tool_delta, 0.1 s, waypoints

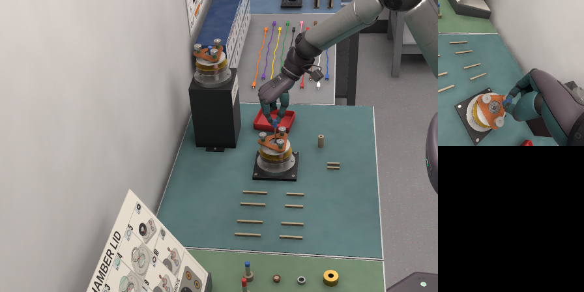R 75 1007 1453, -2 100 -1, -94 -2 -35, 0, tips 16 38 124, 16 54 125, 7 45 62, -10 44 55, -22 42 50. Base. Camera 1180, -5 60 80, 100 8 0

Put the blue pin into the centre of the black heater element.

R500500504t501512496i502489496m500500500r500500500l500500500 B500500500
